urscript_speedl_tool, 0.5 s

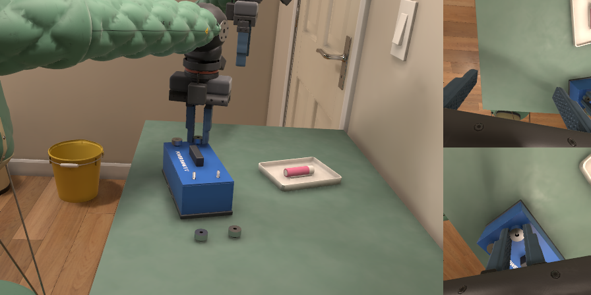R -23 331 868, 0 100 0, 99 0 -14, 18. L 63 208 1079, 0 100 0, -11 0 -99, 110. Camera 416, 3 38 93, 100 -7 0

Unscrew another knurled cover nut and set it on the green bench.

speedl(in_tool([0.001, 0.002, -0.002, 0.01, 0.01, -1.97]), a=5) # right
rq_move(233) # right
speedl(in_tool([0.000, 0.000, 0.000, 0.00, 0.00, 0.00]), a=5) # left
rq_move(0) # left
